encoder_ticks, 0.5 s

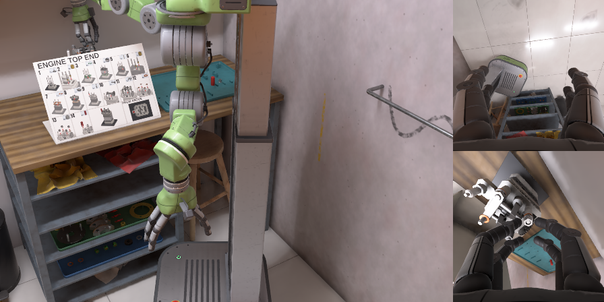R joints 40 58 29 13 49 -140 113, 512 -590 1031, -17 3 -99, -19 -98 0, 20, tips 18 -18 146, 18 18 147, -18 17 146, -18 -16 146. L joints 87 -63 94 75 129 136 -116, 96 468 924, 0 0 -100, 93 37 0, 126, tips 18 74 147, 18 -74 147, -18 -74 147, -18 74 147. Torso joints 737. Base. Camera 22 1412 1782, -4 -84 -54, -100 3 2
2506,2707,2379,2201,2601,458,3339,20,18,-18,146,18,18,147,-18,17,146,-18,-16,146,3039,1336,3119,2905,3516,3598,723,126,18,74,147,18,-74,147,-18,-74,147,-18,74,147,737,0,0,2048

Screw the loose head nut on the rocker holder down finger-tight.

2493,2607,2379,2402,2569,420,2759,19,18,-18,146,18,18,147,-18,17,146,-18,-17,146,3040,1336,3119,2905,3516,3598,723,126,18,74,147,18,-74,147,-18,-74,147,-18,74,147,737,0,0,2048
